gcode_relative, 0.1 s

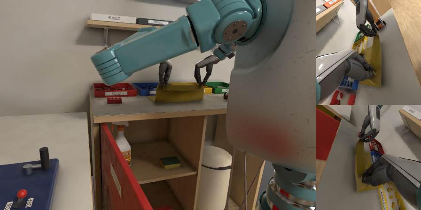R 515 27 861, 7 0 -100, 56 83 4, 0, tips 15 38 125, 22 50 126, 6 49 126. L 514 223 860, 7 0 -100, -55 83 -4, 0, tips 14 -39 125, 22 -51 126, 5 -53 125. Camera -318 554 1013, 90 -34 -27, -34 -94 5

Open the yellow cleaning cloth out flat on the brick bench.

T1 G91 G1 X-12.7 Y0.0 Z-14.5 A0.0 B0.8 C0.0 S0.0
T2 G91 G1 X-12.7 Y0.2 Z-15.5 A-0.1 B0.9 C0.0 S0.0
